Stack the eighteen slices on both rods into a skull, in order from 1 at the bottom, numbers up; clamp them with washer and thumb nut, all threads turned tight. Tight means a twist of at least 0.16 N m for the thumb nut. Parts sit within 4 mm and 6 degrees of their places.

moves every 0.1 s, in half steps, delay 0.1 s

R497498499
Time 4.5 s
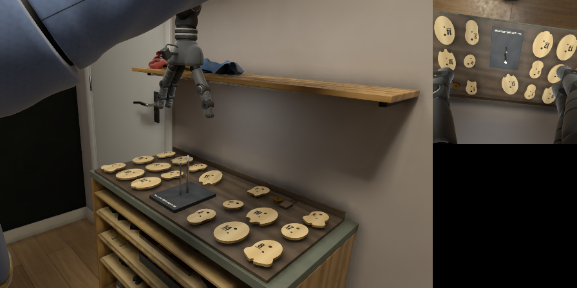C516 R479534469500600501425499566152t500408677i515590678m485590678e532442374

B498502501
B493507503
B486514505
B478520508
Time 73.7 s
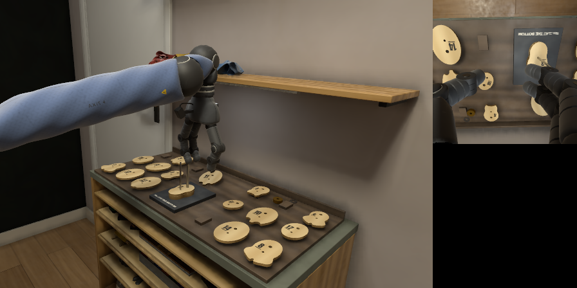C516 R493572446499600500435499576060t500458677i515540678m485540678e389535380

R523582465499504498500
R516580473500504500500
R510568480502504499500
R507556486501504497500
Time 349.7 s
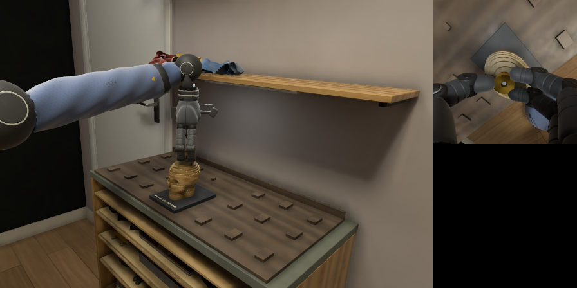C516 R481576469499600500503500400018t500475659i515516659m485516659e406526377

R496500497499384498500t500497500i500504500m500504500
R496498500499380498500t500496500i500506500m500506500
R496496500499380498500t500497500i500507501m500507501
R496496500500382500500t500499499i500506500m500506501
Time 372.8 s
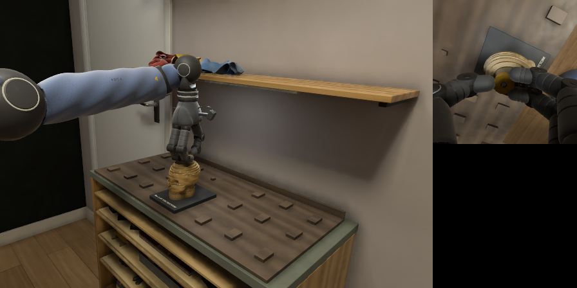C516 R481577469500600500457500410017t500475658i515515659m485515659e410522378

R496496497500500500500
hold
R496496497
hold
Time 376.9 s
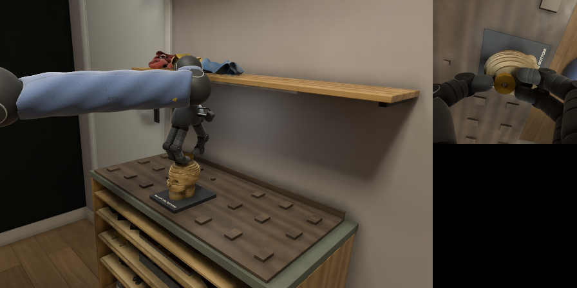C516 R481578468500600500447500415030t500473658i515526660m485525660e390522398

hold
hold
hold
hold
R496494500500504500500t500505500i500496500m500495500e514506482
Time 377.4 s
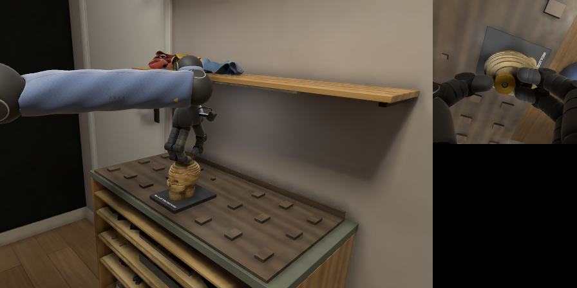C516 R481578468499600500450500413030t500473658i515526660m485525660e391520399

R494494501502508499500
R495496498502516499500i500496500m500495500e510514475
R495496498500528500500t500498500i500496501m500495500e510518471
R496496497500552500500i500496501m500495500
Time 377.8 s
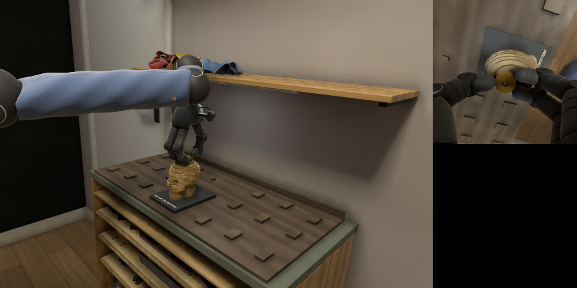C516 R481578468499600500445500417024t500476659i515522660m485521660e390523397

R496496497502574499500i500495501m500495500
R497496499502590499500i500495500m500495500
R497498499502604499500t500502500i500499500m500499500
R498496501503612501500t500504499i500499499m500499499
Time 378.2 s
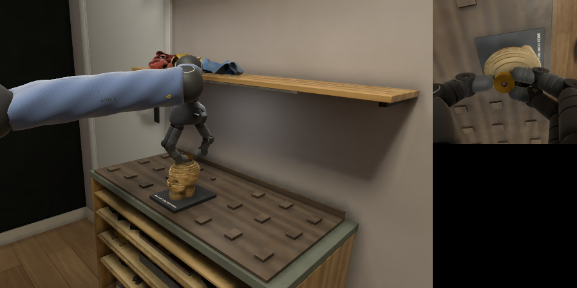C516 R481578468500600500411499454021t500473659i515518661m485516660e389528392

R497498499503616501500t500506498i500497498m500497498
R497496499503616501500t500507497i500495497m500495497
R497496499502616499500
R497496499500616500500t500507498i500494498m500494498
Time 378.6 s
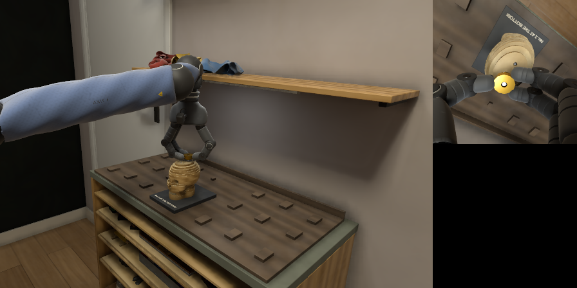C516 R481578468499600500407499537019t500475658i515518660m485516660e388533386

R495496498501616502500
R495496498503616501500
R496496497502616499500t500507497
R496498497502612499500
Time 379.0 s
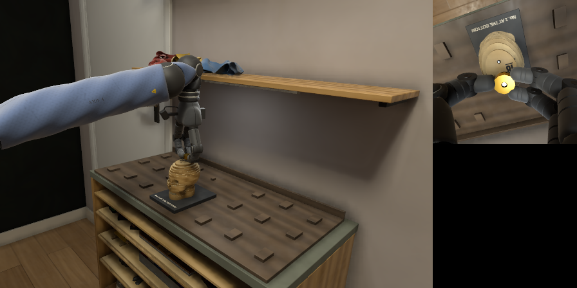C516 R481577468499600500469500595018t500476659i515516660m485515660e389535381

R495498498502600499500
R495498498501590502500
R495498498501594502500
R495498498501606502500
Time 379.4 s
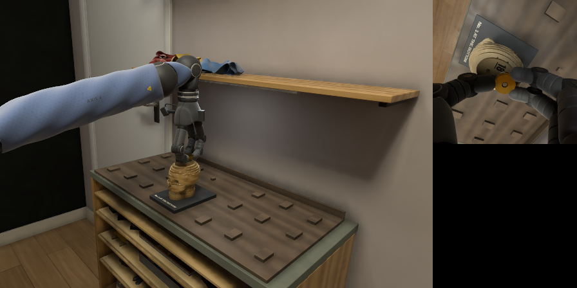C516 R481577468500600500536500593018t500476658i515517660m485516661e391536378

R495498498501614502500
R496498497500616500500
R496498497500586500500
R495498498500540500500
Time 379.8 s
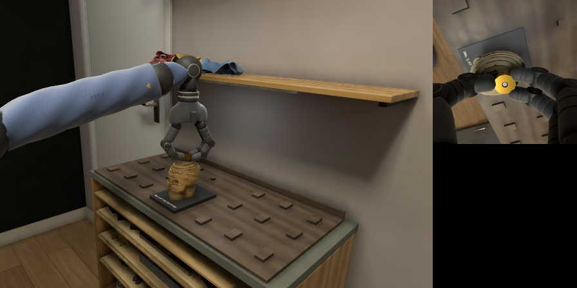C516 R481577468500600500596500529017t500476658i515517660m485516660e395534376

R495498498500508500500
hold
R497496499500500500500
hold
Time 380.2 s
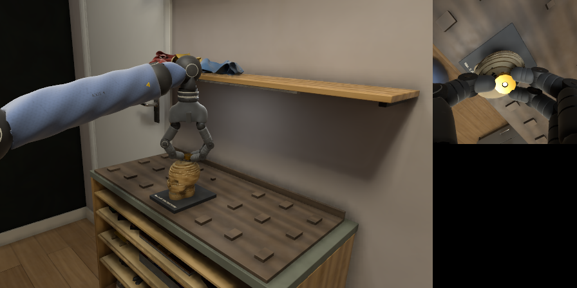C516 R481577468500600500599500511017t500477658i515517661m485516660e396534376

hold
hold
hold
R496496497500480500500t500503499i500497499m500497499
R496496497500458500500t500501500i500499500m500499500
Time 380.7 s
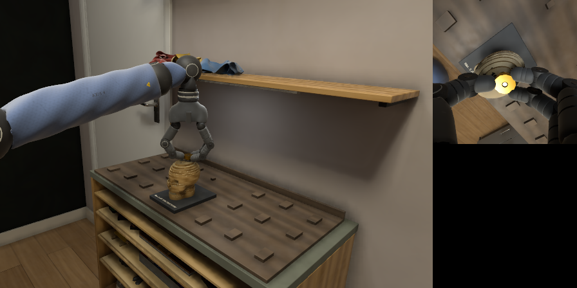C516 R481577468500600500599500511017t500477658i515517661m485516660e396534376

R496496500499426498500t500499500i500501500m500501500
R496498500499400498500t500497500i500502500m500503500
R496498500499388498500t500496500i500504500m500504500
R496496500499386498500t500494500i500508499m500509499
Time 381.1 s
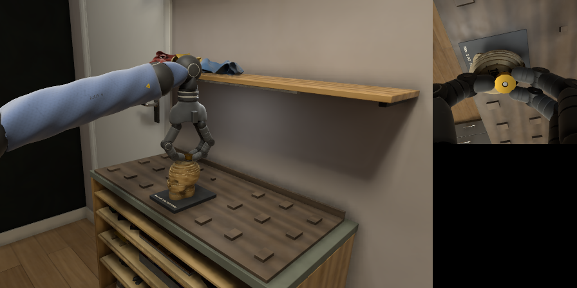C516 R481577468500600500581500558021t500475659i515519661m485517661e393535376

R496496502499386498500t500497500i500508499m500510499
R496496502499386498500t500501500i500504499
R497494499499386498500t500502500m500502500
R497494499497386499500
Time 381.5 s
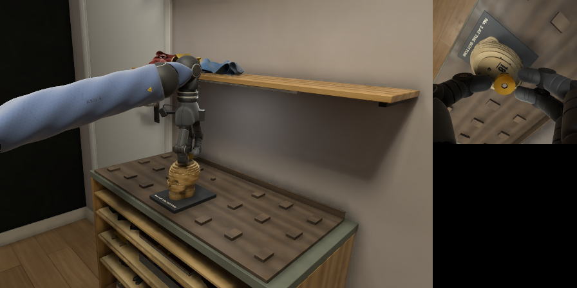C516 R481578468500600500520500598033t500471659i515526660m485525660e389536379

R497496499497388499500
R497496499499388498500
R497496499499386498500
R498494501499386498500
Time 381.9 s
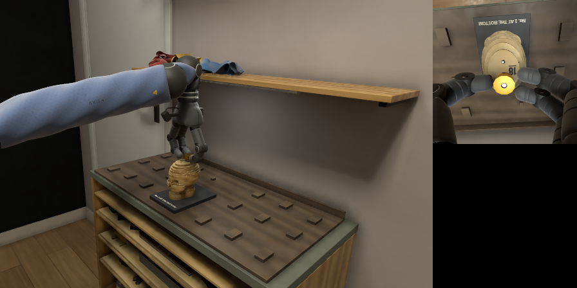C516 R481578468500600500431500573031t500472659i515526660m485526660e388534383

R496496500497388499500
R497496499497394499500
R497494499498434501500
R497496499500476500500
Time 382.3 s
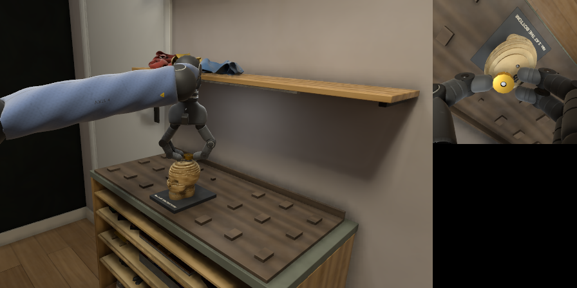C516 R481578468500600500400500498031t500472659i515526660m485526660e388530389

R497494499500498500500
hold
Rt500505500i500496500m500496500
R497498499500504500500i500495500m500495500
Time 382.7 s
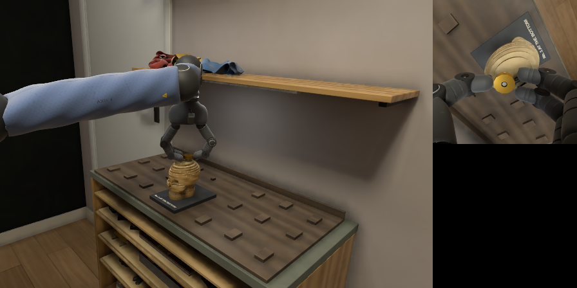C516 R481577468500600500401500488031t500472659i515526660m485526660e388530390

R499496498500508500500t500501500i500495500m500495500
R497496499500518500500t500499500i500495500m500495500
R497496499500528500500i500495500m500495500
R497496499500538500500i500495500m500495500
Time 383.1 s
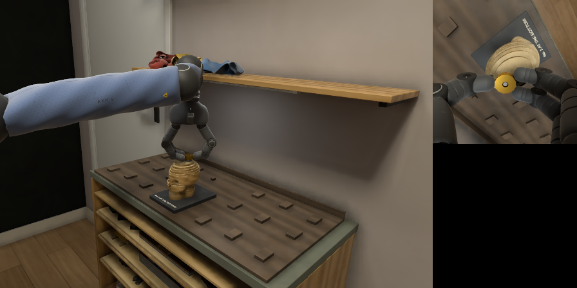C516 R481577468500600500400500494024t500474659i515521660m485521660e388530389

R496496497502550499500i500495500m500495500
R496496497502554499500t500504498i500498499m500498499
R499498498500554500500t500512495i500493496m500493496
R500496500500556500500t500518491i500489493m500488493
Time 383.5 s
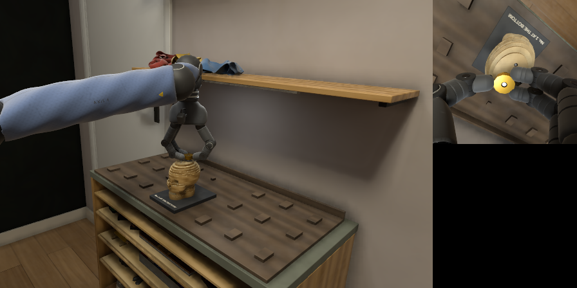C516 R481577468500600500404500528020t500474659i515516660m485517660e388532387

R498496501502556499500t500518490i500487492m500486492
R497496499502554499500t500518491i500485492m500484492
R497494499501554502500m500484492
R497494499501556502500
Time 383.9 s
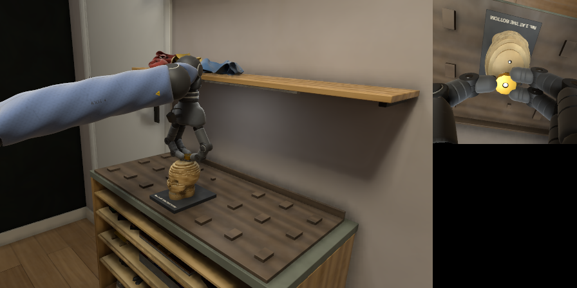C516 R481578468500600500420500560015t500478657i515516659m485516659e388534384

R498494501500556500500
R498494501500554500500
R497496499502554499500
R497496499502554499500
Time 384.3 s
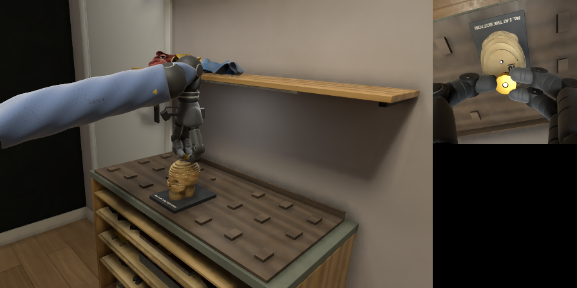C516 R481578468500600500456500590015t500478658i515516659m485516659e388535382

R497496499500554500500
R497496499500556500500
R498496501501556502500
R499496498501554502500
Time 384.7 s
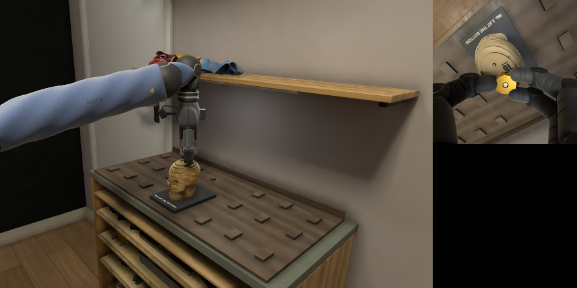C516 R481578468500600500496500600015t500478658i515516659m485516659e389536379

R499496498502554499500
R499496498502554499500
R499496498500556500500
R499496498501556502500
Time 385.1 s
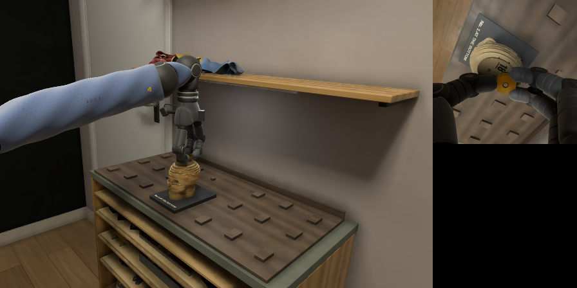C516 R481578468500600500536500593015t500478658i515516659m485516660e390536378

R499496498501554502500
R499496498500554500500
R499496498500554500500
R501496497502556499500
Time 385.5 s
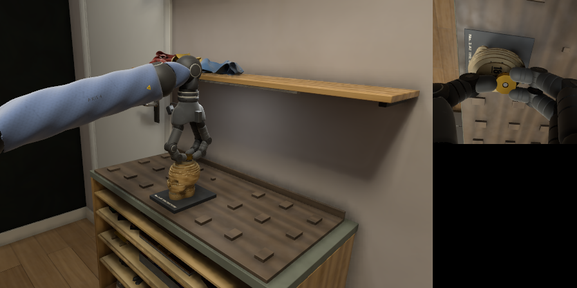C516 R481578468500600499571500571015t500478658i515516659m485516659e392535377

R501496497502556499500
R500496496501556502500
R500496496501554502500
R500496496500554500500
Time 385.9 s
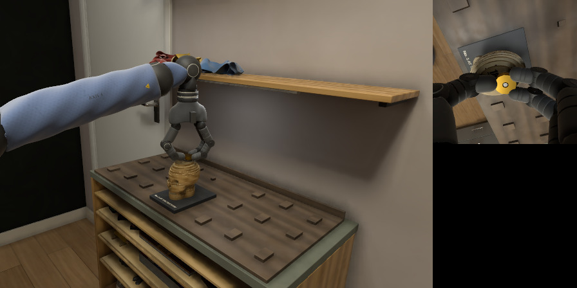C516 R481578468500600500593500536015t500478658i515516659m485516659e394535376

R500496496502554499500
R500496496503556501500
R500496496501556502500
R499496494500556500500
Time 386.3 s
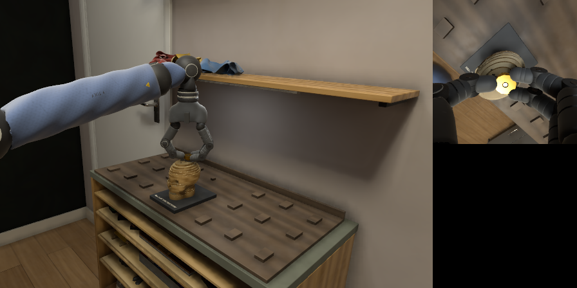C516 R481577468500600500600500501015t500478658i515516659m485516659e396534376

R499496494500554500500
R499496494502554499500
R498496496503556501500
R500496496501556502500
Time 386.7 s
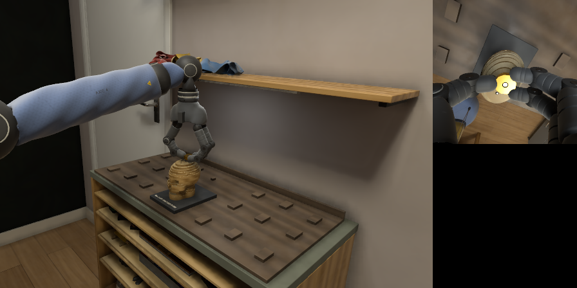C516 R481577468500600500590500456015t500478658i515515659m485516659e399532376

R499496494500554500500
R499496494500554500500e518480514
R497496495500552500500
R498498496500532500500
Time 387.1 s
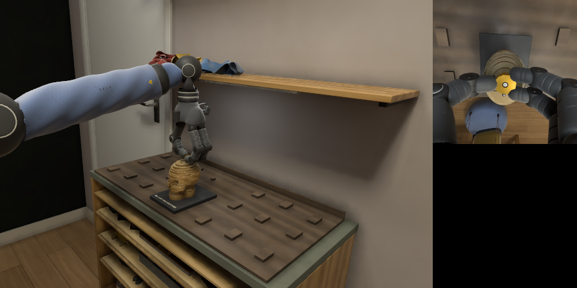C516 R481577468500600500565500424015t500478658i515515659m485516659e402529376

hold
R497496495500502500500
R497496499500500500500
hold
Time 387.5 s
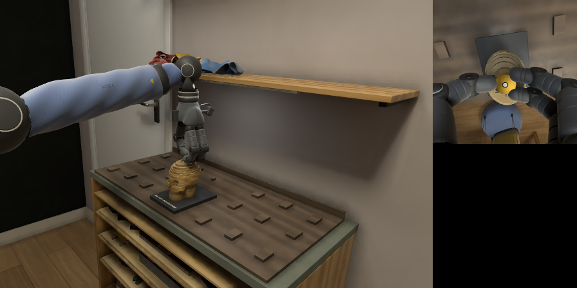C516 R481577468500600500553500415015t500478658i515515659m485516659e404528377

hold
hold
hold
R497496499500508500500
R496494497500516500500
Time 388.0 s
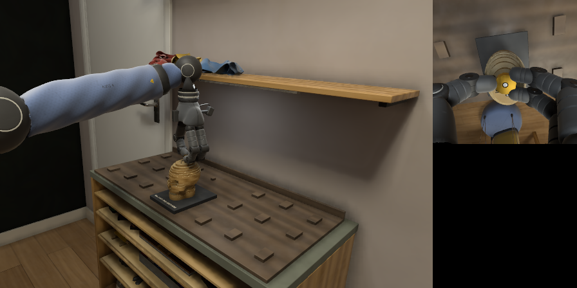C516 R481577468500600500553500415015t500478658i515515659m485516659e404528377

R496494497500522500500
R497494499500526500500
R496494497502528499500
R496494497502524499500
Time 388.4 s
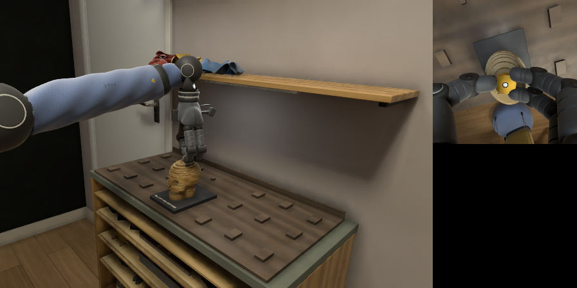C516 R481577468500600500539500408015t500478658i515515659m485516659e405527377

R497494499500516500500
hold
hold
Rt500514493i500489495m500488494
